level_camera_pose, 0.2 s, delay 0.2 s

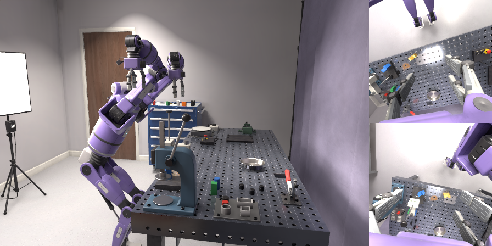R -269 111 1485, 0 100 0, 18 0 98, 128. L -49 173 1837, 6 100 -5, 26 4 97, 85. Camera 609, 0 20 98, 100 0 0
R433528621500600500518500598128 L488543709506600495526504597085

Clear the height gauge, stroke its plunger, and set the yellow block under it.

L494561706513598488534507594085
